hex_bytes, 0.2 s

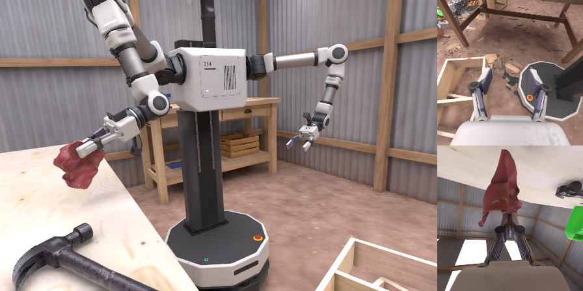R -322 122 590, -65 37 -67, 76 27 -59, 2. L 332 278 1137, -69 43 -59, -65 0 76, 70. Camera 1035, -1 22 98, 100 6 0

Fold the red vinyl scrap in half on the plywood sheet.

80081F8038127FD63CFFF800800800800800800453
